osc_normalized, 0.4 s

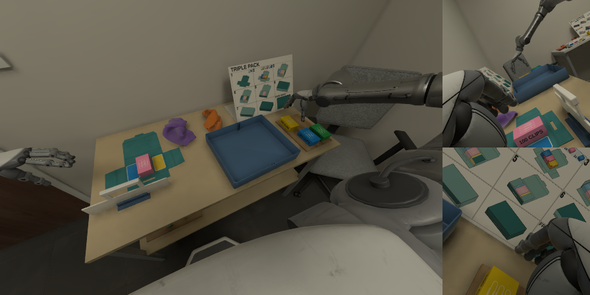R 577 -608 107, 0 0 -100, 100 0 0, 104, tips 9 -10 133, 25 112 135, 6 113 136, -11 113 132. L 546 400 152, -12 -50 -86, -10 86 -49, 104, tips 9 10 133, 25 -112 135, 6 -112 136, -11 -113 131. Base. Camera 125 -27 590, 59 -23 -78, -36 -93 0

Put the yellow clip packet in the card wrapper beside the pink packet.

[0.036, -0.001, -0.333, 0.000, 0.000, 0.000, -1.00, 0.000, 0.000, 0.000, 0.000, 0.000, 0.000, 0.000, 0.000, 0.000, 0.000, 0.000, 0.000, 0.000, 0.000, 0.000, 0.000, 0.000, 0.000, -1.00, 0.000, 0.000, 0.000, 0.000, 0.000, 0.000, 0.000, 0.000, 0.000, 0.000, 0.000, 0.000, 0.000, 0.000, 0.000]
